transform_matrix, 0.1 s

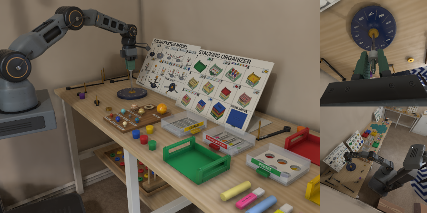R 611 246 919, 0 0 -100, 0 -100 0, 20. Base. Camera 134 -1199 1285, 38 85 -37, 91 -42 -2
matrix: 1.000 0.000 -0.001 0.611 0.000 -1.000 -0.001 0.246 -0.001 0.001 -1.000 0.919; gripper: 0.020
base: 0.000 0.000 0.000

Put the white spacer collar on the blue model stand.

matrix: 1.000 0.000 0.000 0.612 0.000 -1.000 0.000 0.246 0.000 0.000 -1.000 0.909; gripper: 0.016
